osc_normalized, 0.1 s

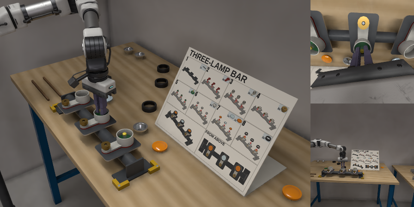R 469 -414 98, -1 0 -100, -26 97 0, 11. Base. Camera 73 -1262 711, 50 68 -54, 80 -59 -1

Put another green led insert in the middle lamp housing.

[0.000, 0.000, -0.014, 0.000, 0.000, 0.000, 1.00, 0.000, 0.000, 0.000]
